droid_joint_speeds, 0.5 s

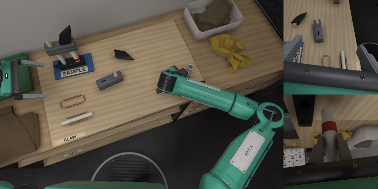R joints 84 45 -94 113 -138 104 -66, 621 -288 139, 47 -52 -72, 75 67 0, 25. L joints 54 78 -31 118 124 -70 137, 487 292 347, 23 -76 -61, -97 -20 -12, 110. Torso joints 605. Base. Camera 213 -83 1002, 33 1 -94, 3 -100 0

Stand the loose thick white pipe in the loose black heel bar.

[0.00, 0.13, -0.01, 0.05, -0.02, -0.06, -0.05, 1.00, 0.00, 0.00, 0.00, 0.00, 0.00, 0.00, 0.00, 0.00, 0.000, 0.000, 0.000, 0.000]
